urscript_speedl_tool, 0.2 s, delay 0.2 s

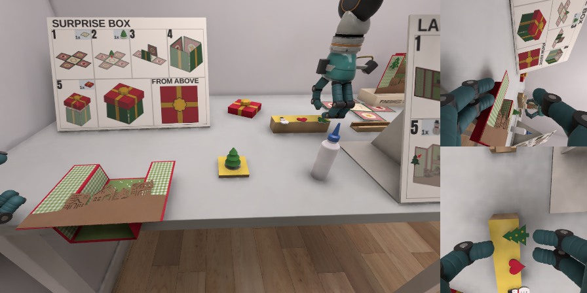R 272 203 455, 0 100 0, 3 0 -100, 42, tips 0 -30 129, 12 29 131, -12 29 130. L -301 180 181, 45 24 86, 12 -97 21, 48, tips 0 33 146, 12 -32 147, -12 -32 147. Base. Head -24 34. Camera 257, 0 56 83, 100 0 0

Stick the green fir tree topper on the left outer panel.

speedl(in_tool([0.000, 0.000, 0.016, 0.00, 0.00, 0.00]), a=5) # right
rq_move(170) # right
set_thumb([0.000, 0.000, 0.000]) # right
set_index([0.000, 0.000, 0.000]) # right
set_middle([0.000, 0.000, 0.000]) # right
speedl(in_tool([0.000, 0.000, 0.000, 0.00, 0.00, 0.00]), a=5) # left
rq_move(158) # left
set_thumb([0.000, 0.000, 0.000]) # left
set_index([0.000, 0.000, 0.000]) # left
set_middle([0.000, 0.000, 0.000]) # left
set_base([0.000, 0.000, 0.00])
set_head([0.00, 0.00])
